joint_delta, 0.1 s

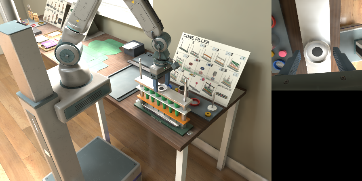R joints 45 28 -15 121 13 33 27, 283 -359 188, 0 0 -100, -99 11 1, 69. Torso joints 540. Base. Camera -469 -913 832, 59 57 -58, 66 -75 -7

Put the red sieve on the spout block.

R493480506465472552525500 B500500500
